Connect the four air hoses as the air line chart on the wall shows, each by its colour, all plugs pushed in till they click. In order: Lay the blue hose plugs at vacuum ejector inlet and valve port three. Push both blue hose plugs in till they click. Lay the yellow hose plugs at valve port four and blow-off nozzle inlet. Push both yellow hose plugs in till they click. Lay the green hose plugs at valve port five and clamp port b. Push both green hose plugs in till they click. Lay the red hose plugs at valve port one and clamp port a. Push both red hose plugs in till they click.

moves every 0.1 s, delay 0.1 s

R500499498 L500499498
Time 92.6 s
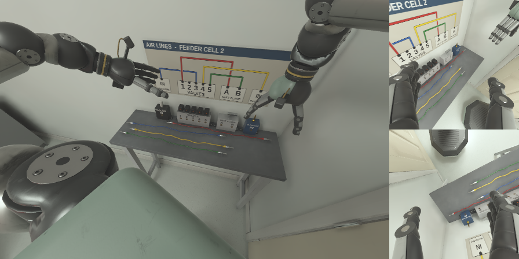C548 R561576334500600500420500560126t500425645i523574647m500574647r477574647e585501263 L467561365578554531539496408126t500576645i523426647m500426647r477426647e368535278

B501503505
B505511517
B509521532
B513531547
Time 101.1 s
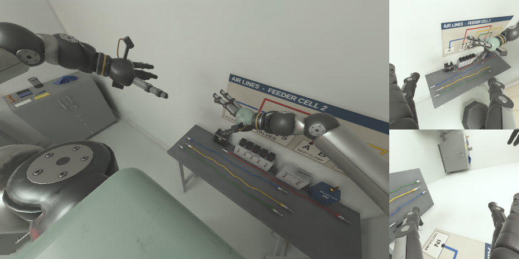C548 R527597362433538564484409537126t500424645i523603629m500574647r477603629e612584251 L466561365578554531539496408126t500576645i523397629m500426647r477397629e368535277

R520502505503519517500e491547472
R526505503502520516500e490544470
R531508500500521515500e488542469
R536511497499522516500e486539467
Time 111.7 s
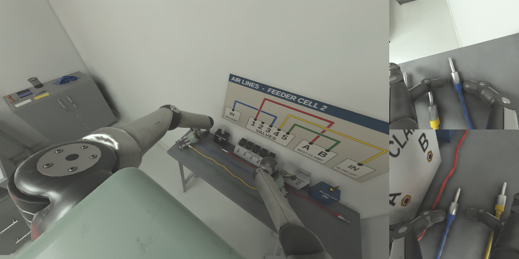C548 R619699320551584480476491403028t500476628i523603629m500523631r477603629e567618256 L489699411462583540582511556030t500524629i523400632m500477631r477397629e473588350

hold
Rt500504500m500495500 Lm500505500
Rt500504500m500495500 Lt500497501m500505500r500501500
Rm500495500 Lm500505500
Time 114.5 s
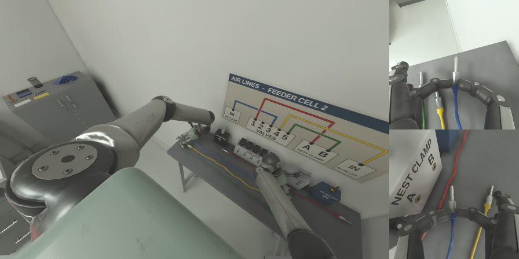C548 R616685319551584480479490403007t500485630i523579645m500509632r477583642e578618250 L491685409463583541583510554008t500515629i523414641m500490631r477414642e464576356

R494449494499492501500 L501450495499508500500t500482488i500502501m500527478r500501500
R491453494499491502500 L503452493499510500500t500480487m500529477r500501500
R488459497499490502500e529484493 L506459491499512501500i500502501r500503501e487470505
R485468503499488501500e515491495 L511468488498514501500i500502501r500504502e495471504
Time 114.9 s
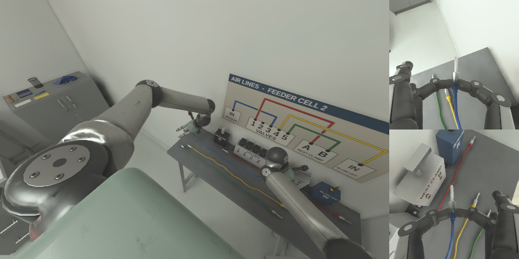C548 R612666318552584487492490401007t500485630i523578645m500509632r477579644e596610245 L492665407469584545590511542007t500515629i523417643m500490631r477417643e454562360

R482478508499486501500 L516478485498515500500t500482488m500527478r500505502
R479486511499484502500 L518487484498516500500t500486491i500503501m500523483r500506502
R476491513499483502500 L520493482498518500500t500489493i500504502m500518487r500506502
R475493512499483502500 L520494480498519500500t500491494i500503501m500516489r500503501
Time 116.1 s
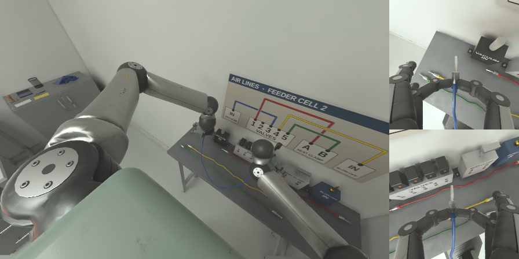C548 R583653335543588520561488421007t500485630i523578645m500509632r477579644e587616245 L517652386507588547593512464007t500515630i523423646m500490632r477423645e447553360

R479497512500484501500 L520497481498517500500m500516489
R483506511500487501500 L518506486498514500500t500488493m500519487
R489518511500490501500 L515518491499511500500t500489493i500501500m500518487r500501500
R496532510500494501500 L511532498499507500500t500490494m500516489
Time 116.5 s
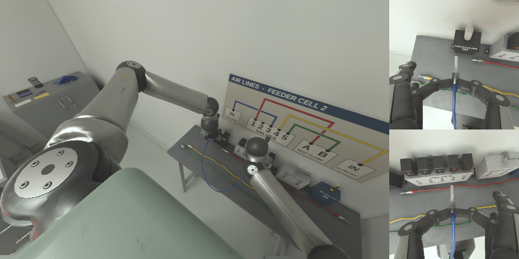C548 R575654341536589527576489436007t500485630i523578645m500509632r477579644e578621245 L525654380517589542582511444007t500515630i523423646m500490632r477423646e448554361

R501542509501497501500 L508542504i500500499
R505545508501499500500 L506545508500501499500t500489493m500519486r500499499
R508543507 L506544509t500487492m500522484
R508539507 L506541508t500485490i500499500m500524481
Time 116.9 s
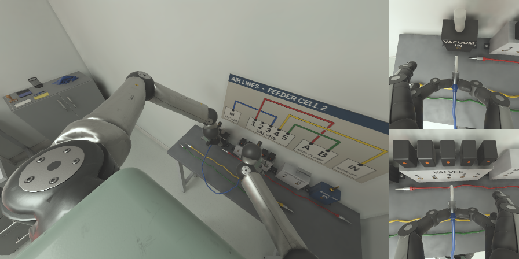C548 R576672345534590529579489440007t500485630i523578645m500509632r477579645e564627243 L529672382520589540579510440007t500515630i523424645m500490632r477424645e454565359

R507535506 L507537506t500483488m500526478
R506528506 L507528505t500482487m500528476
R506520505 L505520504t500481486m500529474
R503512503 L503512502
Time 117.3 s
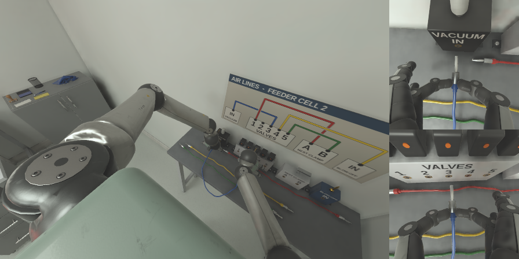C548 R579686349534589529579489440007t500485630i523578645m500509632r477579645e556627245 L532687385520589541579510440007t500515630i523423645m500490632r477423645e459573357

R501506501 L503506501t500484489i500501501m500525480r500501501
R501502499 Lt500487492i500504502m500521485r500504502
Lt500490494m500516489r500503502
Li500501500r500501501
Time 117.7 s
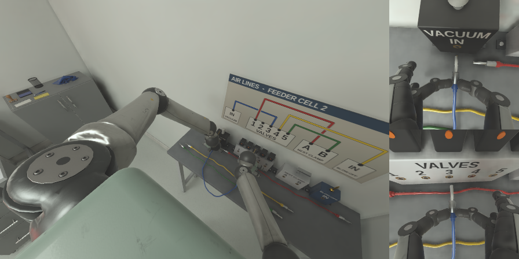C548 R579689350534589529579489440007t500485630i523578645m500509632r477579645e556627245 L533690386520589541579510440007t500515630i523424646m500490632r477424646e461574357

Li500499499r500499499
L500499499
R501500501501499499500 L501499501500501500500
R502500502503499498500 L502499503501501500500i500498499r500498499
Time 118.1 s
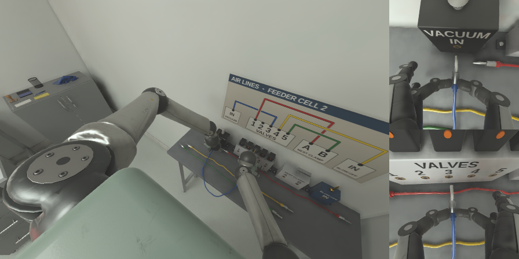C548 R580689350535589530579489440007t500485630i523578645m500509632r477579645e556627245 L533690386520589540579510439007t500515630i523424646m500490632r477425646e461574357

R502500503503499498500 L503498504501501499500
R503501503503499498500 L502499504501502499500
R503501503503499498500 L502499505
R502501503503499498500 L503499504
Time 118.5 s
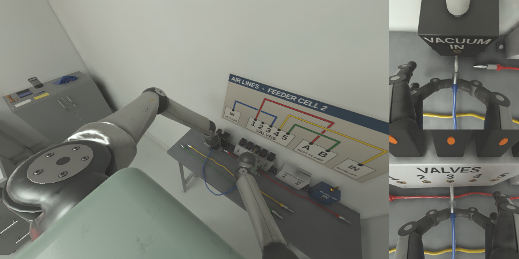C548 R581690352537586534580489441007t500485630i523578645m500509632r477579645e555627245 L534690389522588541578510438007t500515630i523423645m500490632r477423645e461574357

R502500503e504498504 L504498503
R503499504e505497506 L503498503
R504498503e504496507 L504497503
R503496503e504496506 L504496503
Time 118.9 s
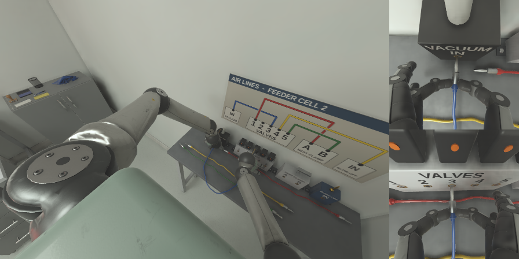C548 R582690354538586535580489441007t500485630i523578645m500509632r477579645e557626246 L535689391522589541577510438007t500515630i523423645m500490632r477423645e462574357

R503496503e504496506 L504495504i500499500m500518487r500499500
R504497503 L503497503m500516488
R504498503 L503498503
R504498504 L504498504t500489493m500518487
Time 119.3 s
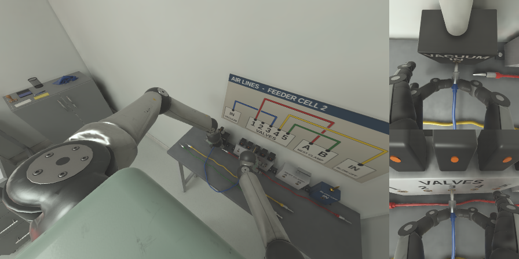C548 R583689356538586535580489441007t500485630i523578645m500509632r477579645e558626248 L537689392522589541577510437007t500515630i523422645m500490631r477422645e464574357

R505498504 L504499505t500487492m500520485
Lt500485490m500523482
Lt500483489m500525480
Lt500482487m500528477
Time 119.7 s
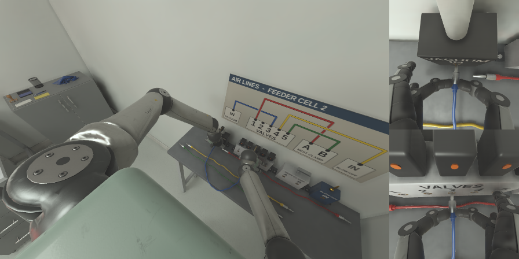C548 R584689357538586535580489441007t500485630i523578645m500509632r477579645e558625249 L538689394522589541577510437007t500515630i523422645m500490631r477422645e465574357

Lt500481486m500529475
hold
R500499499
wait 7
Rt500518487m500474480r500499501 Lt500483488m500526479
Rt500508495m500488493r500499500 Lt500492496m500512493
Rt500499500m500499500r500500499 Lt500501500m500501500
Rm500501500r500501500 Lm500499500
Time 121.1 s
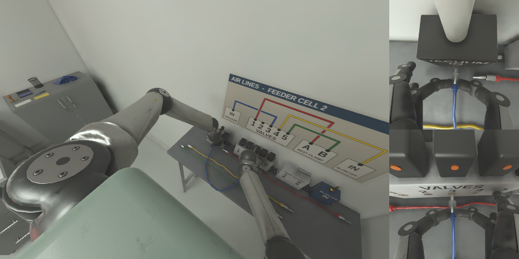C548 R584689357538586536580489441007t500485630i523578645m500509632r477578645e558625248 L537689394522589541577510437007t500515630i523422645m500490632r477422645e464574357

Rt500499500r500501500 Lt500501500
Rt500498500m500502500 Lt500501500m500498500
Rt500497500m500503500 L500499498t500503500m500497500
Rt500495500i500505497m500506500r500505497 Lt500505500m500496500
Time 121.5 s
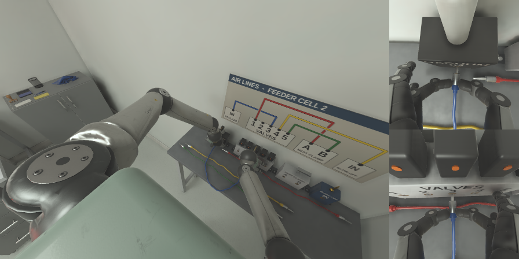C548 R584689357538586536580489441010t500483630i523578645m500511632r477579645e558625248 L538689394522588541578510438009t500516630i523422645m500489632r477422645e465574357

Rt500498499i500512493m500505499r500514492 Lt500504500
Rt500501499i500523485m500503499 Lt500500499i500488494m500497499r500488494
R500499498t500503499i500518488m500500499r500513491 Lt500497499i500483491r500483491
R499500495501502500500i500513491r500511492 L498500496502500499500i500481489r500481488
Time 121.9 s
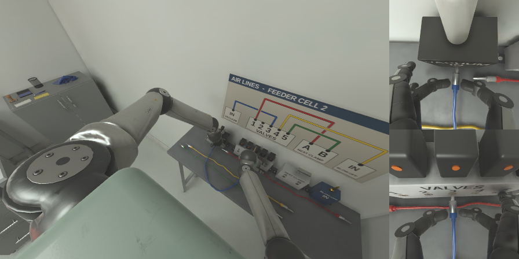C548 R584689357538585536580489441017t500481629i523593636m500516631r477591638e558625248 L538688394522588541578510438016t500520630i523417643m500486631r477417643e465574357

R496502492502504499500r500509493 L495502492505500497500
R494503490502505498500i500503498 L492504489506499496500i500494495
R493503488502506498500i500501499r500504497 L492503488506499496500t500499500i500494494r500495496
R495502491 L494502492504499498500i500493494
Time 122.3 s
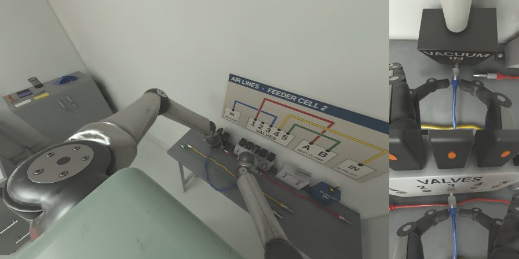C548 R582690354541584535576489436014t500483629i523602630m500515631r477600631e557626246 L535690391525585547579510439014t500517629i523403634m500485631r477406636e460575357

Lr500496496
Ri500502498 Li500496496r500496496
R501499499t500501500i500502498m500498500 Lt500499500i500498498m500501500r500496496
Rt500504500m500495500 Lt500496500m500504500
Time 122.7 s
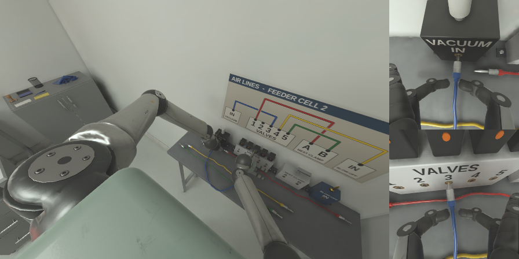C548 R581691353542584535575490434014t500483629i523601631m500515631r477603629e556627246 L534690390526583549579511440014t500517629i523398630m500485631r477401632e460576357

Rt500505500m500494500 Lt500495500m500505500
Rt500505500m500494500 Lm500505500
Rt500504500m500494500 Lt500496500m500505500
Rt500504499m500494499 Lt500501499m500505500
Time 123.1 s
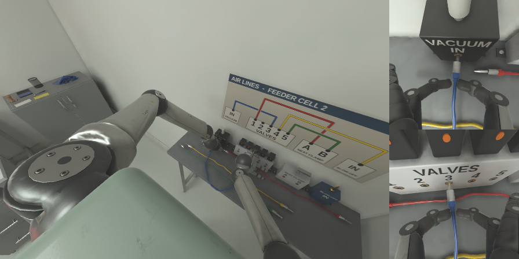C548 R581691353542584535575490434004t500487630i523600631m500509631r477603629e557627246 L534690390526583549579511440006t500513630i523398629m500490631r477398629e460576357

Rt500505499m500494499 Lm500505500
Rt500500499m500493499 Lm500505500
Rt500504497i500501499m500493495r500499501 Lm500506499
R502499501t500505497i500499500m500492495r500498502 L502499501t500499499m500501499
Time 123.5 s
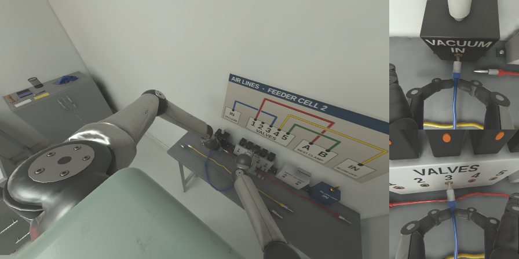C548 R581691353542584535575489434002t500487630i523600631m500507632r477603629e557627246 L534690390526583549579511440004t500516630i523398629m500494631r477398629e460576357

R504499503i500499501r500497503 L504498503t500494497i500502501m500505496r500501502
R505499505i500499501r500496503 L506498505i500504504m500505496r500503503
R506500507 L507498507t500494498i500506505m500507497r500504504
R508500508 L509498508501500499500t500494498m500507497r500506505
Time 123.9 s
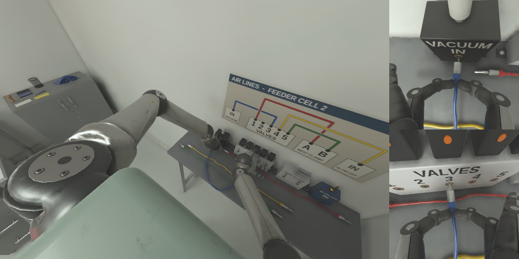C548 R582691354542584535575489434001t500488629i523598634m500507631r477599633e557626249 L535691392526584549579511439003t500515629i523399631m500494630r477399631e462576357

R510499510r500497502 L510498510i500503502m500508496
R511499511t500505498 L510498512t500493497m500509495r500502502
R511499512m500491496r500497502e505492510 L510499511m500510495r500502502
Rt500506498m500490496e506494508 L508498509i500496497m500511494r500502502
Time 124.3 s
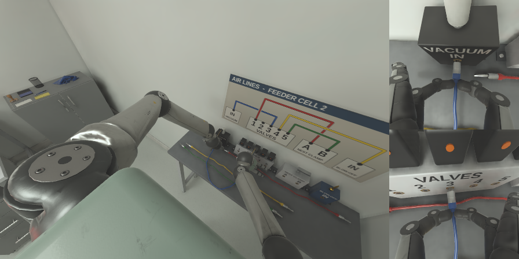C548 R584691357542584535575489434001t500488628i523598633m500507630r477596634e558624252 L538691394526583549579511439002t500514629i523407637m500494630r477403634e464577357

Rm500489495r500498501 Lt500492497r500501500
R505498503t500506498i500499500r500499501 L505497505
R503498500t500507497m500488494r500499501 L503497502t500491496i500498498m500513493
R501499498i500499500m500487494r500499501e505502497 L501497499i500499499r500504502
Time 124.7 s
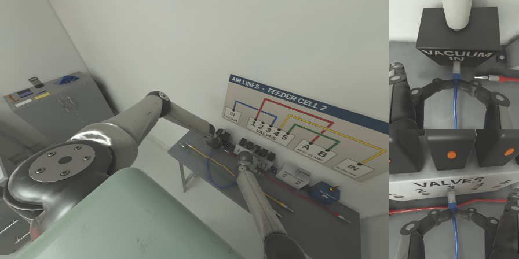C548 R584691358542584535575489434001t500489628i523597634m500507630r477594636e559624251 L538691394526583549579511439002t500514628i523405636m500494630r477405635e464577357

R499499495t500506497i500496503m500490495 L499496497t500491495m500514492r500505503
R499499495t500504499i500497502m500493498 L499496496
Ri500499501m500493497r500501499 Lt500490494i500498499m500516490r500502502
Rr500502499 Lt500489494r500502502
